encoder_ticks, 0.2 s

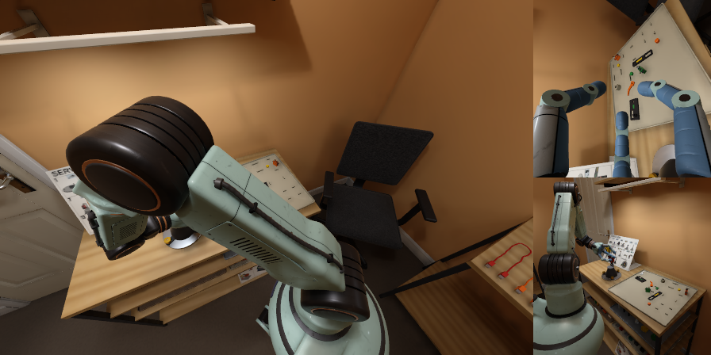R joints -32 33 110 -55 86 -28, 401 20 1048, 5 -91 -41, -4 41 -91, 46, tips 0 -31 147, 27 16 146, -27 16 147. Torso joints 302. Base. Head -48 48. Camera 23 151 1553, 45 -50 -74, -74 -67 0
1688,2420,3300,1417,3023,1732,46,0,-31,147,27,16,146,-27,16,147,302,0,0,2048,1501,2595

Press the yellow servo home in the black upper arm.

1702,2413,3278,1466,3015,1781,46,0,-31,147,27,16,146,-27,16,147,302,0,0,2048,1501,2595
